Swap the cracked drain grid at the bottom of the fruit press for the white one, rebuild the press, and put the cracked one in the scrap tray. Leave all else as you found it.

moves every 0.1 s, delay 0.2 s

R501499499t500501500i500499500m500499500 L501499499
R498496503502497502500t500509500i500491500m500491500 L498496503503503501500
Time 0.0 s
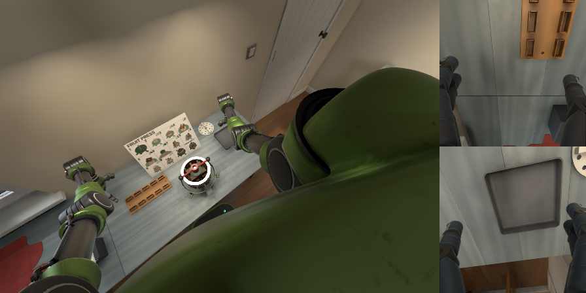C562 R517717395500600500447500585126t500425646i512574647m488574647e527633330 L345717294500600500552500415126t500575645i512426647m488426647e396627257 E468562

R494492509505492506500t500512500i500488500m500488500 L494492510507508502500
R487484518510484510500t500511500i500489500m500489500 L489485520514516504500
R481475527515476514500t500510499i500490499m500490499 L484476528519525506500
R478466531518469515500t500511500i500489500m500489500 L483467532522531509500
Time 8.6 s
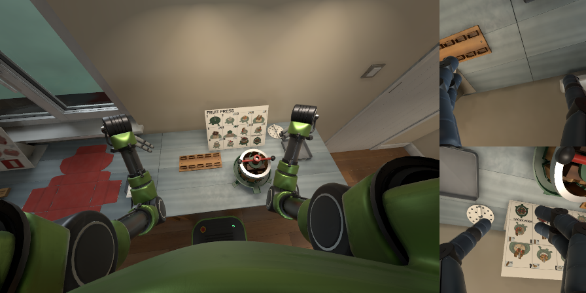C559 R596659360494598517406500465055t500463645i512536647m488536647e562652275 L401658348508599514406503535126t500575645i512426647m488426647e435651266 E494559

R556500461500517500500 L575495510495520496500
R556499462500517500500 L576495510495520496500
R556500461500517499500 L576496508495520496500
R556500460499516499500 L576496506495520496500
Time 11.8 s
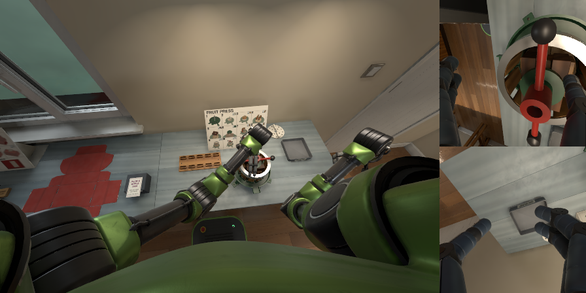C559 R648659323503598518402500518055t500463645i512536647m488536647e574651268 L540679330499593462503538593126t500575645i512426647m488426647e480640276 E494559

hold
hold
R499498498 L499498498
R498498497
L498498498
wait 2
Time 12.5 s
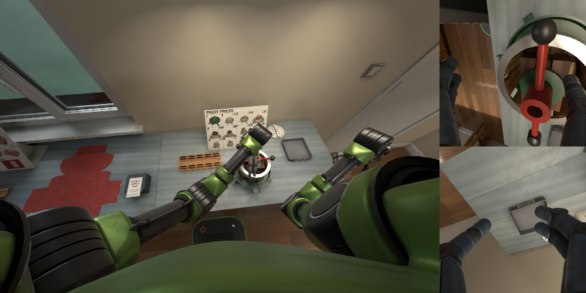C559 R648659323503598518402500518055t500463645i512536647m488536647e574651268 L540679330499593462503538593126t500575645i512426647m488426647e480640275 E494559

hold
hold
L495499490
L491499479
L491499465
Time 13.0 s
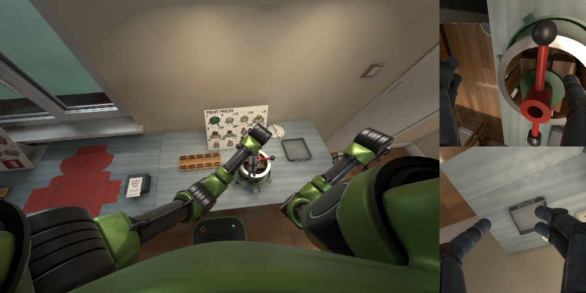C559 R648659323503598518402500518055t500463645i512536647m488536647e574651268 L540679330499593462503538593126t500575645i512426647m488426647e480640275 E494559

L497500455
L511499449
L527499450
L544498460t500489505
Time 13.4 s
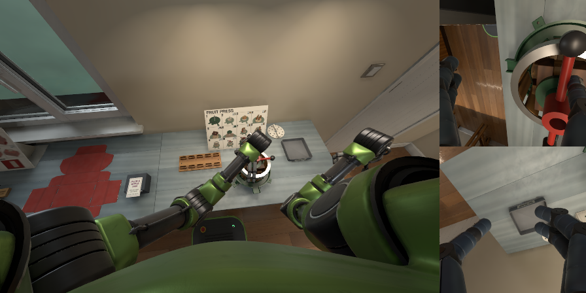C559 R648659323503598518402500518055t500463645i512536647m488536647e574651268 L539679319499593463503537593126t500584641i512426647m488426647e476645268 E494559

L555497477t500491504
L557497502t500496502
L552496523t500501500
L538497541
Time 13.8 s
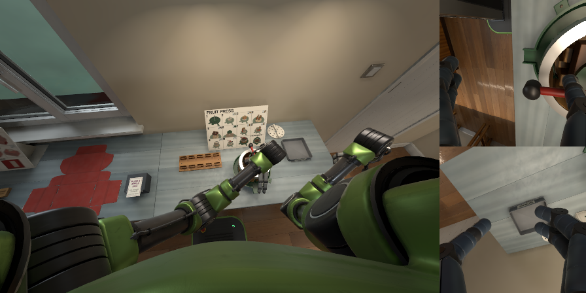C559 R648659323503598518402499518055t500463645i512536647m488536647e574651269 L553678311498593463503537593126t500573646i512426647m488426647e484641268 E494559

L521497553
L499498555t500502499
L481499551
L462499539
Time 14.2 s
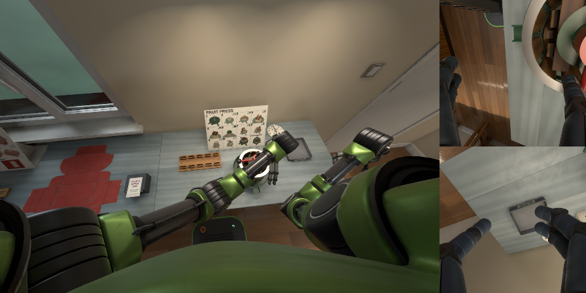C559 R647659323503598518402500518055t500463645i512536647m488536647e574651268 L562678324498592462503538592126t500574646i512426647m488426647e494630277 E494559

L449499524t500502499
L442499503t500502499
L442499484
L453499464
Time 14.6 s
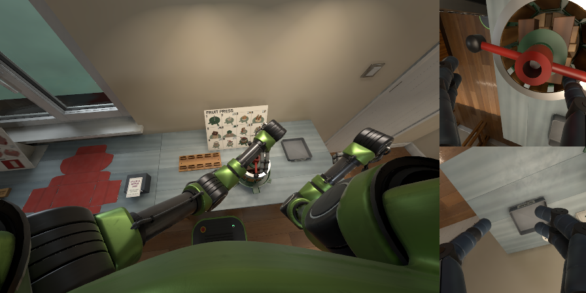C559 R647659323503598518402499518055t500463645i512536647m488536647e574651268 L550678334499593462503538593126t500575645i512426647m488426647e487633280 E494559

L468499451
L490499443
L511498443
L532498452t500498501
